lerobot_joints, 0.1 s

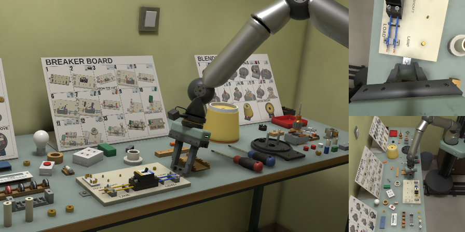R joints 28 59 23 91 -12 28 -60, 628 -67 20, 16 21 -96, 81 -59 0, 38. Torso joints 587. Camera 601 1122 500, 5 -96 -27, -99 -7 9
{"j1.pos": 28.0, "j2.pos": 59.1, "j3.pos": 23.3, "j4.pos": 90.7, "j5.pos": -11.8, "j6.pos": 27.5, "j7.pos": -60.1, "grip.pos": 34, "t1.pos": 586.9}

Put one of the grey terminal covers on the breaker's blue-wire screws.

{"j1.pos": 27.8, "j2.pos": 57.7, "j3.pos": 23.3, "j4.pos": 91.0, "j5.pos": -11.6, "j6.pos": 28.7, "j7.pos": -59.7, "grip.pos": 26, "t1.pos": 586.9}
